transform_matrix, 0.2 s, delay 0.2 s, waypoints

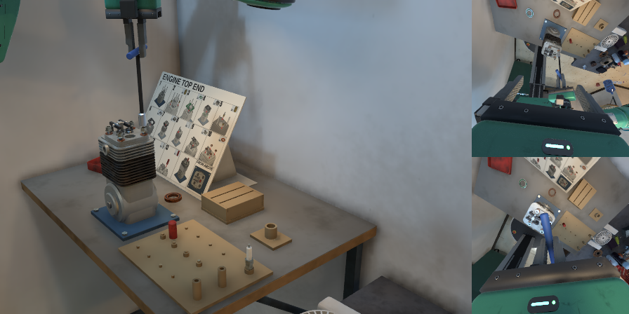R 416 -138 410, 0 0 -100, 52 -86 0, 13. L 604 -61 558, -55 -7 -83, -1 -100 9, 110. Base. Camera -347 -987 610, 74 56 -38, 60 -80 -1
right matrix: 0.856 0.517 -0.001 0.416 0.517 -0.856 -0.002 -0.138 -0.002 0.001 -1.000 0.410; gripper: 0.013
left matrix: 0.834 -0.011 -0.552 0.604 -0.058 -0.996 -0.068 -0.061 -0.549 0.089 -0.831 0.558; gripper: 0.110
base: 0.000 0.000 0.000

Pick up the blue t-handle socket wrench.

right matrix: 0.858 0.513 -0.002 0.419 0.513 -0.858 -0.002 -0.138 -0.002 0.001 -1.000 0.400; gripper: 0.000
left matrix: 0.833 -0.011 -0.553 0.604 -0.057 -0.996 -0.065 -0.060 -0.551 0.086 -0.830 0.558
base: 0.001 0.000 0.000
